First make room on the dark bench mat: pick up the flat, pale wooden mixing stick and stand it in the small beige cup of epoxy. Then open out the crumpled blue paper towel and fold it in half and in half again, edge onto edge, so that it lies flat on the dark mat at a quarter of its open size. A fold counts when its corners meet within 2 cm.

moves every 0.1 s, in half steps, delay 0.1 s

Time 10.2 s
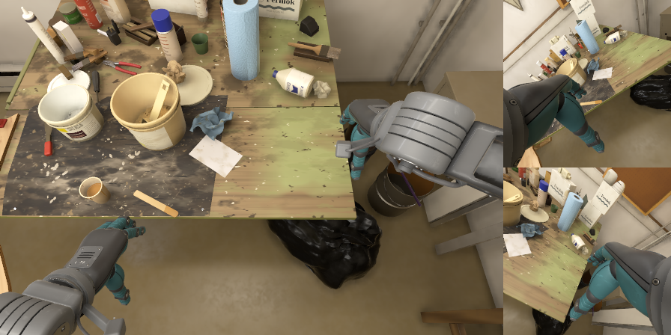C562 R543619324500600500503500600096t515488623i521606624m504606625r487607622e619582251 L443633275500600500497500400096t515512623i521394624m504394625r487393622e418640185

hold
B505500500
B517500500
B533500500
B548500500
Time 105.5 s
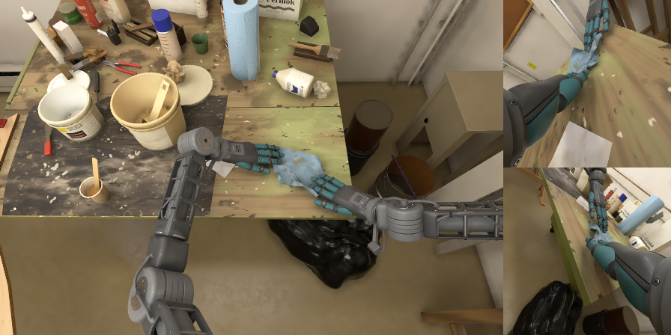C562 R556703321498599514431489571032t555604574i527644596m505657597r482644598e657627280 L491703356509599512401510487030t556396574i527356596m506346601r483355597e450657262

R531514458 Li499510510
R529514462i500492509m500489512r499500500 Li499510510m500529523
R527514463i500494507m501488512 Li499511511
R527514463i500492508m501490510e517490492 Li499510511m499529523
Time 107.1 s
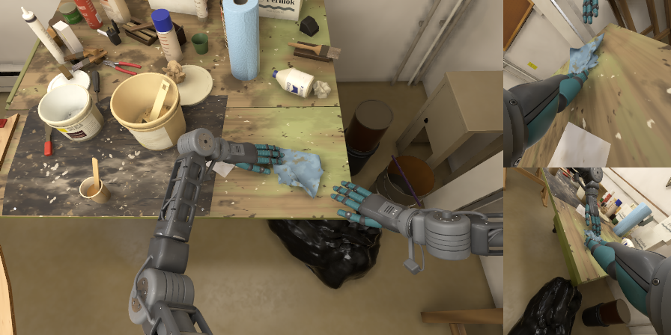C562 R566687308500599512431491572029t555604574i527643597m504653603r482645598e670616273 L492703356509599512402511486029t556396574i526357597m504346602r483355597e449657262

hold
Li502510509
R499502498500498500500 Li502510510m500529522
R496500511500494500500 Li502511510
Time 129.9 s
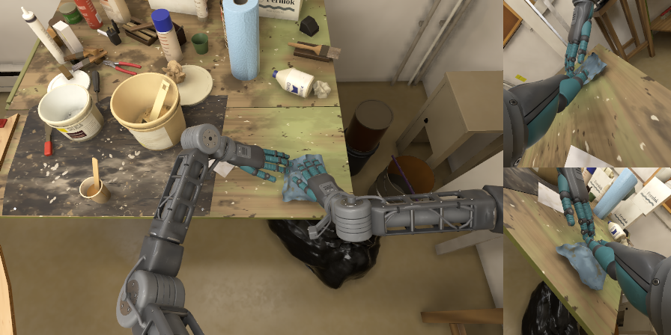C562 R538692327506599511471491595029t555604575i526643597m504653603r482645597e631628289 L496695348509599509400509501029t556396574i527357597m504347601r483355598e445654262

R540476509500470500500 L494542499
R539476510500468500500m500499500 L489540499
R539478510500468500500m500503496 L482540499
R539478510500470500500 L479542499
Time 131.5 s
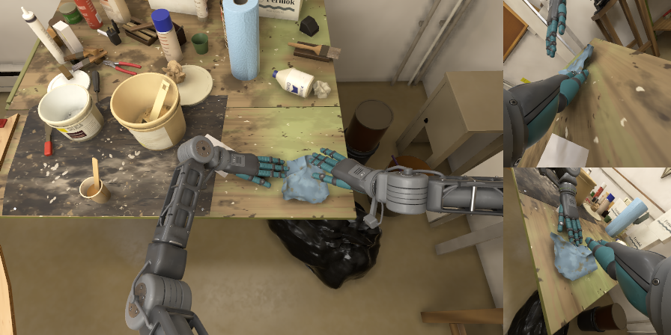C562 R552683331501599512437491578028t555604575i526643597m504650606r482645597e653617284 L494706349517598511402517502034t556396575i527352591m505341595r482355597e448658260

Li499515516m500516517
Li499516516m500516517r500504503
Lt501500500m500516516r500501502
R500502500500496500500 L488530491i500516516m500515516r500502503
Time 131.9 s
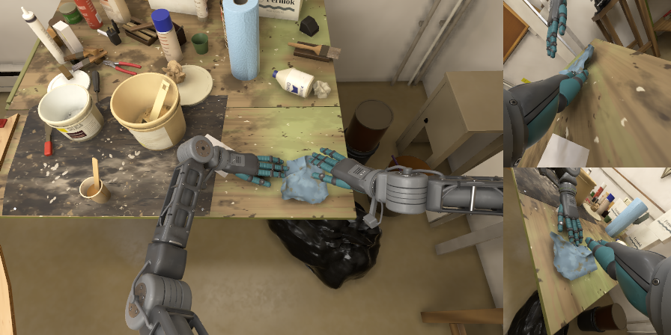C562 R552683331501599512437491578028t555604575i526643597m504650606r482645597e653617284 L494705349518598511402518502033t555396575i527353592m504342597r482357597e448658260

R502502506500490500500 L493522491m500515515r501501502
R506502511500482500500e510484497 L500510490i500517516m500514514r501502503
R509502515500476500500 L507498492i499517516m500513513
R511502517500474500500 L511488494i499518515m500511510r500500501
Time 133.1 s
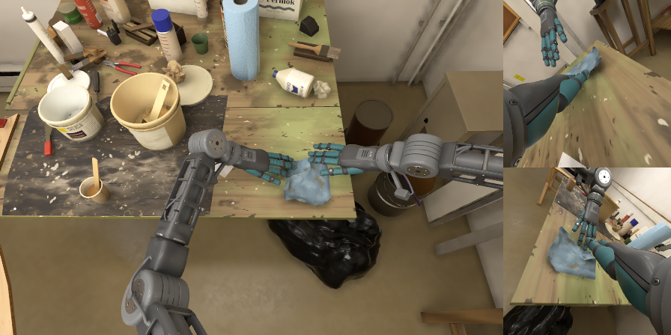C562 R558684341496599512409491541028t555604575i526643597m504650606r482645597e655610283 L499700348509599509400509500025t556396574i526365605m505348603r483355597e447656262

R512502521500472500500 L483546498i501493492
R512502519500474500500 L485546497i501497496
R509504515500478500500 L486546495m500504505
R507504509500484500500e492510503 L488540494i500504506m499508510r500502503
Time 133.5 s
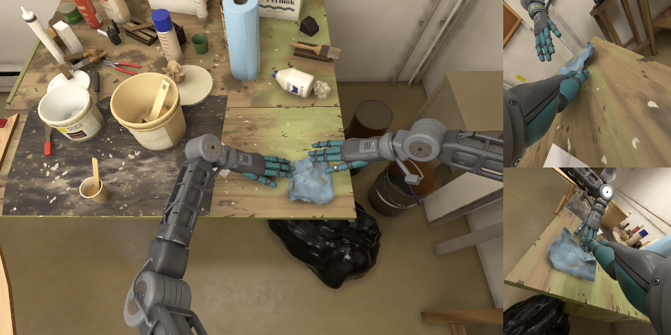C562 R560684345494599510403491524028t555604575i526643597m504650606r482645597e655616283 L497705348512599510401512501036t556396574i527350588m505340592r482352594e448657261

Re496504501 L491534492i500506509m499510513
Lr500504505
Li501510514m500512516r500505506
Li501508511m500513517r500506507
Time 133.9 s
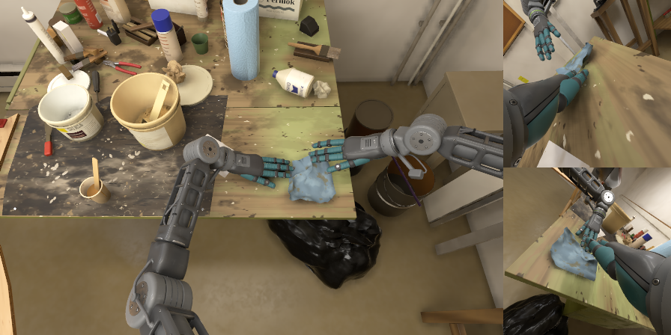C562 R560684346493599510402491519028t555604575i526643597m504650606r482645597e654618283 L496706348515598510401515501037t556396574i526349586m504338590r482350592e448658260

Li501510513m500515518r500506508
R500500497 Li501511514m500515519r500507508
R500500497 Li502511514m500516519r500508509
R500500497 Lm500518520r500508509
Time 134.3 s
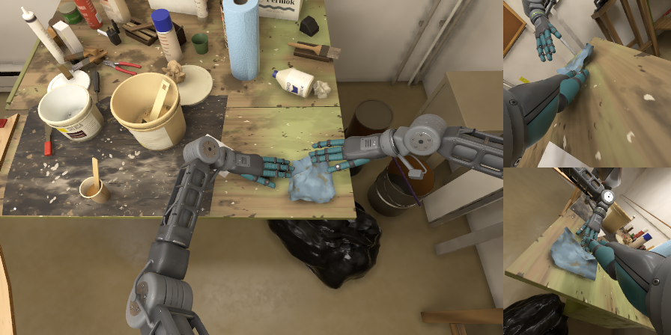C562 R561684346493599510402491519028t555604575i526643597m504650606r482645597e654618283 L497706348516598511401516501036t556396574i527350588m504340593r482352594e448658260

Li502512514m500516518r500509509
Li501512515m500519521r500509509
Li501514515m500521522r500509509
Li501514516m500522522
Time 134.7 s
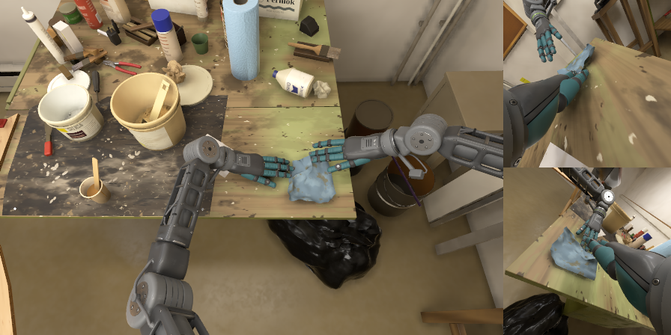C562 R561684346493599510402491519028t555604575i526643597m504650606r482645597e654618283 L497706349517598511401517501034t556396574i527351590m505341595r482355596e448658260

R498504497 Li501516517m500520520r500508509
R493522501500496500500 Li501516517m500521521r500509509
R487542503500494500500 Li501517517m499522521
R486556501 Li501518518m499523521r500507507
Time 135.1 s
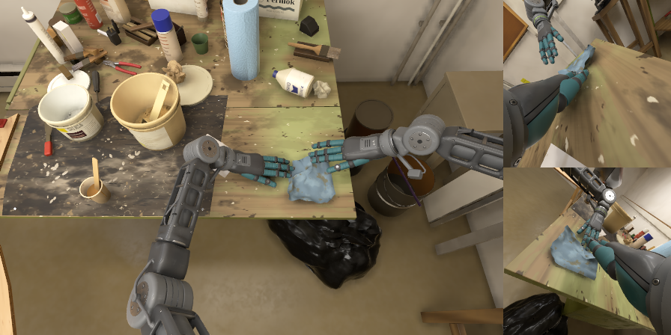C562 R560687347493599510402491517028t555604575i526643597m504650606r482645597e653619283 L498705349518598511402518502033t556396574i527353592m505343597r482356599e448658260

R489558499500498500500m500499500 Lm499524522r500507507
R496552495m500503496e488524501 Li500518518m499525522
R502544496m500504495e494520499 Li500519518r500506506
R509536495e500516497 Li500520519m499526522r500505506
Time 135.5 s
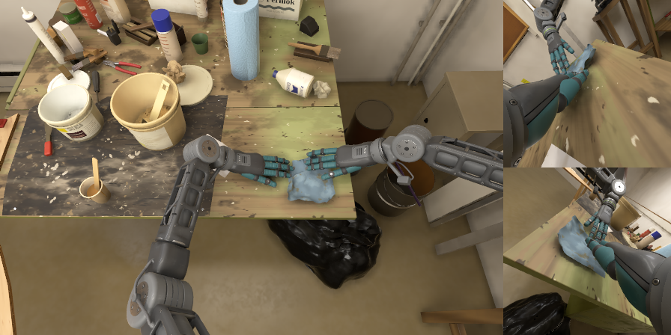C562 R559697347493599510402492516027t555604575i526643597m504649608r482645597e650625284 L498705349518598511402518502032t556396574i527354594m505344599r482357600e448658260

R516534495e505518494 Li500521519r500505505
R521532494m500499500e509514493 Li500521519m499526522r500503504
R523528494m500500499e511514491 Li500521519m499526522r500504504
R528522496m500500499r501499502e511506494 Li500522519
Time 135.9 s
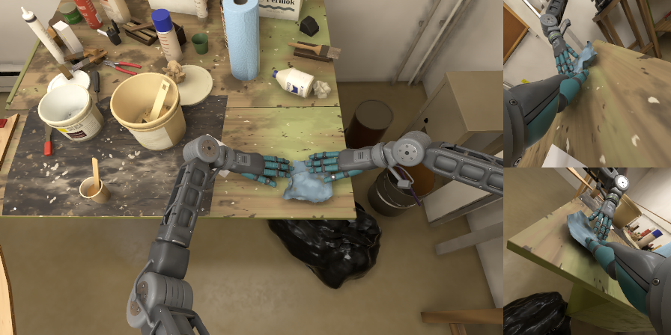C562 R561702348492599511402490515030t555604575i526644596m505654601r482646596e650628283 L498705349518598511402518502031t556396574i527355595m504345600r482357600e448658260

R532516495498500497500m500499499 Lm499527522r499500500
R532512498i500498502 Lr500501501
R532510498i500497504m499495504r500499500 Li500523519r500501501
R529508498i500497504m500495505r500500499 Lm499527522r500500499
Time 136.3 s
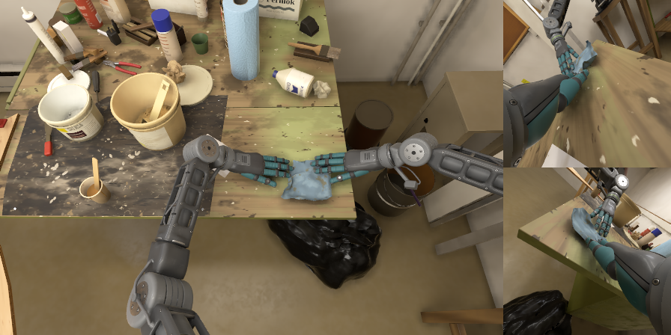C562 R566704348491599510402490515033t555604575i527646593m505657596r483645597e653630281 L498705349519598511402519502030t556396574i527355596m504346601r482357601e448658260

R529508498i500495506r500499500 Lr500500499
R529508498i500494507m500495506 Lm499527522r500502501
R527508499m500494507 Li500523519r500499499
R529508498i499494508m500494508r500501500 Lr500497498
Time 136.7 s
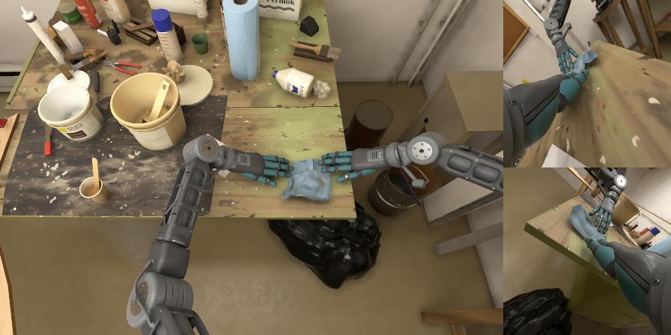C562 R571704348491599510402490515032t555604575i528646593m505656597r483644597e656630280 L498705349519598511402519502030t556396574i527356596m504346601r482358600e448658260

R529510498i499493508m499495507r500501500
R529510498i499494507m499494508 Li499524519m499528522r500499499
R529510498i499495505m499492509
R533510500i499494507m499491510
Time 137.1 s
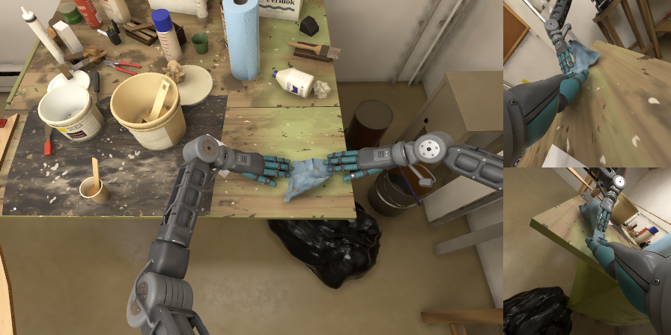C562 R575704349491599510402489515032t555604575i527646594m505657597r483645597e658631278 L498705349519598511402519502030t556396574i527356596m504346601r482356599e448659260

R538510500i499492509m498490511 L483542491i500524520r500501500
R538508500i499491509m498489513
R529506498i499491509m498492510 Li499524520r500498497
R526492500m497491510e508482501 Li500525520
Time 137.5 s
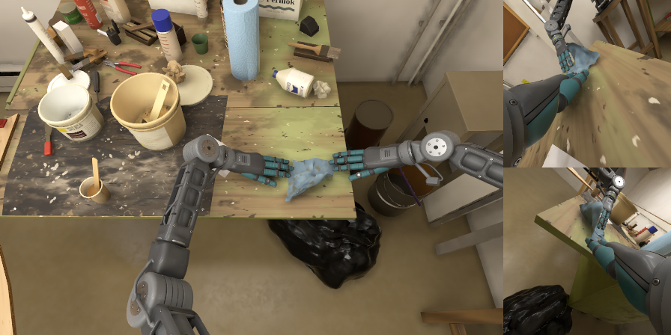C562 R579703349491599510402489514031t555604575i527644596m506656599r483645597e660631277 L498704349519598511402519502030t556396574i527356596m504346601r482358601e448659260

R517474502i499493508m497490511 Lr500497496
R503452500i500494506m498491510 Li499525520r500497495
R493436498i500501499m500497503
R495432496i501506494m501504496 Lr500496494
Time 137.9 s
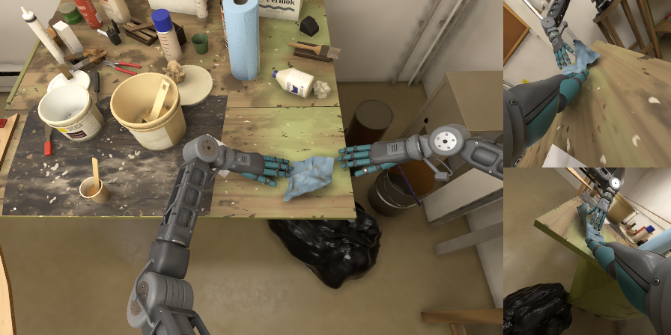C562 R582696350492599510402491515022t555604575i526636605m503646610r483645597e662627277 L498704349519598511402519502029t556396574i527356596m504347602r483357601e448658260

R498444497i501507493 Lr500497496
R498468497m501506493
Ri500502498
Ri500501499 Li500526520r499497496
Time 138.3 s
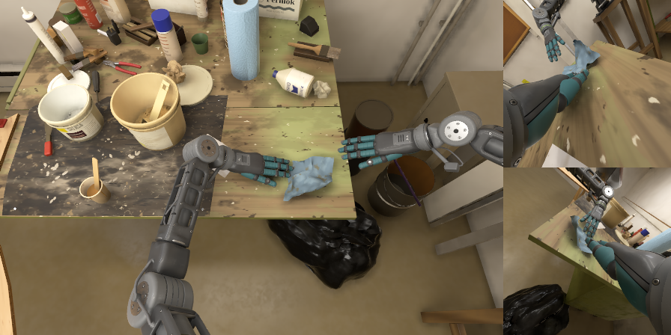C562 R582687350493599510402491515028t555604575i527643598m504652604r483645597e664622277 L498704349519598511402519502029t556396574i527356596m504347602r483357600e448658260

R499502496
hold
hold
R496498488499506498500 L487532490
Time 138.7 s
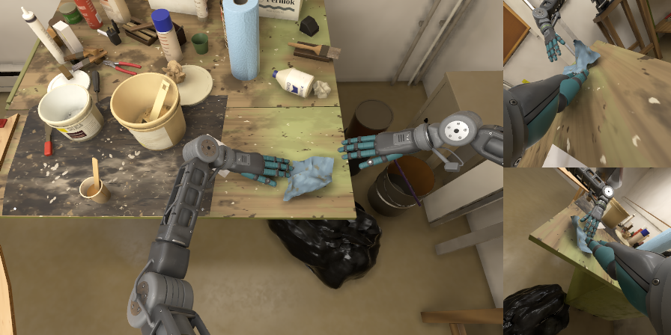C562 R582687350493599510402491515029t555604575i527643597m504653602r483645597e664622277 L498704349519598511402519502029t556396574i527357597m504347602r482357600e448658260

R495494481499512498500e514478495 L494520489
R493490472499516498500 L501506492
R493488468498520497500 L507496492
R491488466498522497500 L506488495i500522514m499524516
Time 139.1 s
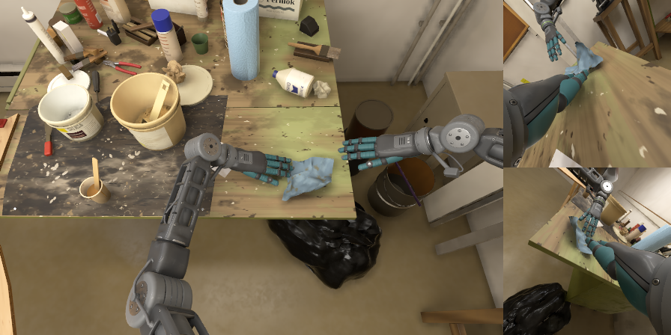C562 R581685347495599510403493524029t555604575i527644597m504653602r483645597e666619276 L499701348517598510401517501021t556396574i526365605m504354610r482357600e448658261

R491486466498522497500 L504480495m499519513
R493486468498520497500 L500472497i500510506m499514509
R493486468498520497500 L503466498i500502502m500507504
R494486469498522497500e509466495 L526462505499506506500i500488494m501500500
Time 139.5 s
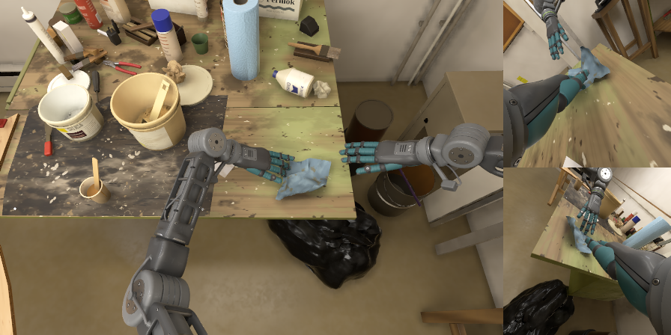C562 R580682340499600509408496538029t555604575i527644597m504653602r483645597e670613274 L500696347511599509401511501004t556396574i526382616m503372622r482357600e447656262

R494486469496522495500e506466495 L553468512500512503500i500481487m501486491
R497486470496522495500e506472495 L561492510500512503500i501482486m501481486
R497488470496522495500e504480495 L552518505i501489490m500484487
R494486469498522497500 L530536499500502500500i501493492m500490491e516512505
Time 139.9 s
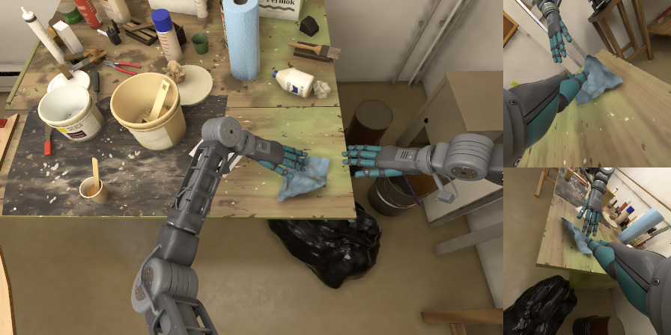C562 R579679333503600506416499554029t555604575i527644597m504653602r483645597e671605272 L511692349509599509401508507023t556396574i527361602m504355610r482357600e453654267

R493488468499522496500 L513546497i500496495m500492492
R494482469499522496500 L500540500
R494490469496522495500 L493548501
R494486469496522495500 L486546498
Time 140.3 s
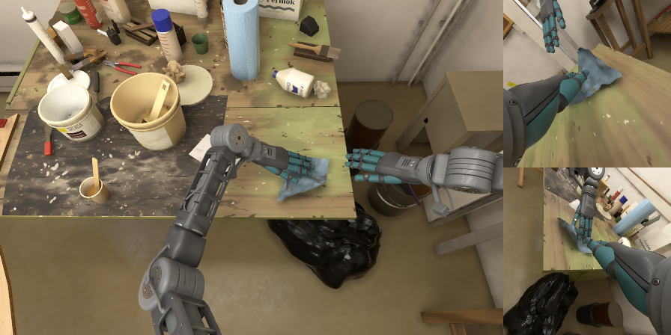C562 R578676328506600505423502564029t555604575i527644597m504653602r483645597e672603272 L512700349510599508401509507029t556396574i527357597m504347602r482357600e454656267

R492486471498522497500 L482546499
R495488474498518497500 L482548499
R497492477498514497500 L482548496i500504506m500504505r500499498
R497496487499508498500 L484540495m500507509
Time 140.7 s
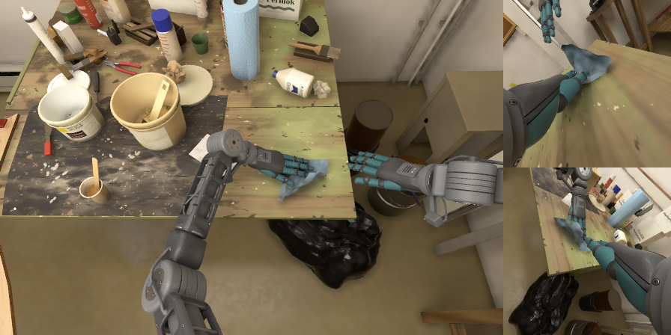C562 R577673322509600502434505575029t555604575i527644597m504653602r483645597e671601272 L510706350515598509401514508036t556396574i527350588m504339592r482351593e455659266

Li500506509m500509512
Li500508512m500511515r501503503
R499500496500500500500 Lt499500500i500509512m500512516r501504504
Li500511514m500513516r501504504
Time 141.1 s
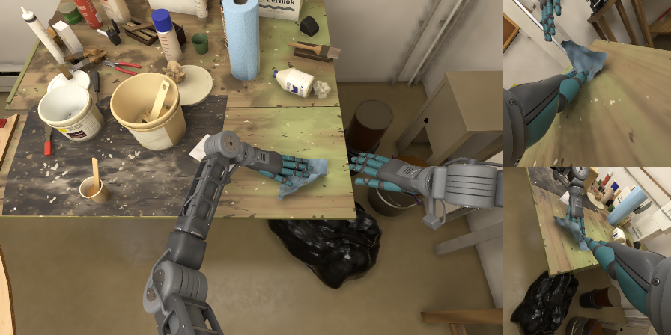C562 R577673322510600502435505576029t555604575i527644597m504653602r483645597e671601272 L510706350517598509402516508037t556396574i527349587m504339591r482351592e455659266

Li500512515m500513516r500503503
Lt501500500i500512515m500511514r500502501
Li500512514m500513515r500501499
R493502498500502500500 Li500513515m501514516r500500498
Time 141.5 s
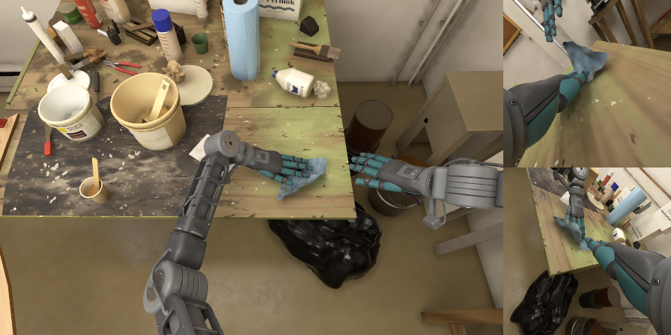C562 R577673322510600502435505576029t555604575i527644597m504653602r483645597e671601272 L510706350518598509402517508035t556396574i527351590m504340594r482352594e455659266

R473504498500510500500 Li500513515m501515517r500499497
R449504499500518500500 Li499514515m501516518r500498495
R423504502500528500500 Li499514515m501517518r500497494
R408506503500534500500 Li500513514m501518519r500497493
